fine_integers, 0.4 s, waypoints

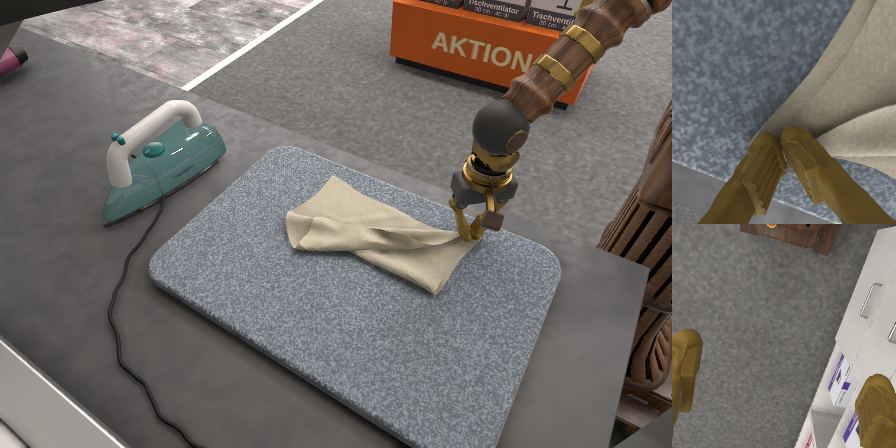R 364 24 1151, 0 0 -100, 0 100 0, 100. L 375 512 952, 0 0 -100, 74 67 0, 0. Camera 281 1039 1532, 38 -55 -75, -84 -54 -3
36352,2437,115080,6,31404,-72,10000,37473,51227,95166,12761,28698,73,48

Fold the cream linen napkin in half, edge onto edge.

36355,2449,115080,7,31396,-59,10000,36158,50035,94977,12765,28694,71,1955
